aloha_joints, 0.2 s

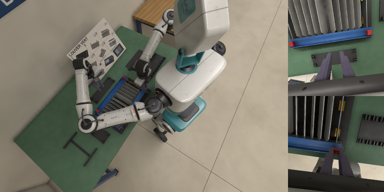R joints 111 -13 -99 99 -72 74 93, 255 133 86, 0 1 -100, 26 -97 0, 15. L joints 95 67 -80 100 -85 104 -131, 441 371 153, 0 0 -100, -26 97 0, 24. Torso joints 360. Base. Camera -96 371 929, 33 -21 -92, -67 -74 -7
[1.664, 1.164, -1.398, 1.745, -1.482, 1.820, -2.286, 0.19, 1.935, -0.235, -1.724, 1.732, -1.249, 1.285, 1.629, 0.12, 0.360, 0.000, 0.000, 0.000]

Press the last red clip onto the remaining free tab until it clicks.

[1.664, 1.165, -1.398, 1.745, -1.482, 1.820, -2.287, 0.19, 1.936, -0.250, -1.729, 1.720, -1.249, 1.291, 1.631, 0.00, 0.360, 0.000, 0.000, 0.000]
